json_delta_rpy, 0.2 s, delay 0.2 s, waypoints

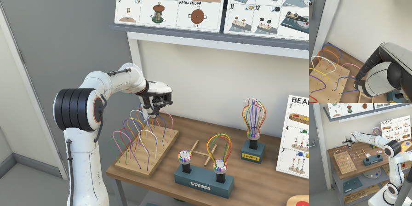R 703 -51 191, 1 0 -100, 91 -42 1, 0, tips 21 57 177, 23 78 178, 9 61 100, -14 58 89, -30 57 81. Base. Camera -477 -362 1098, 79 21 -57, 15 -98 -14

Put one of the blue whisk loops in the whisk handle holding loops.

{"arm": {"position": {"x": -6.2, "y": -18.6, "z": 20.6}, "rotation": {"roll": 0.1, "pitch": 0.2, "yaw": 0.0}, "thumb": {"thumb_x": 0.1, "thumb_y": 2.5, "thumb_z": 0.1}, "index": {"index_x": 0.2, "index_y": -1.7, "index_z": -0.5}, "middle": {"middle_x": 0.0, "middle_y": 0.0, "middle_z": -0.2}, "ring": {"ring_x": -0.1, "ring_y": 0.0, "ring_z": -0.4}, "little": {"little_x": 0.5, "little_y": 0.1, "little_z": 0.1}}, "base": {"forward": 0.3, "left": 0.2, "turn_left": 0.0}}
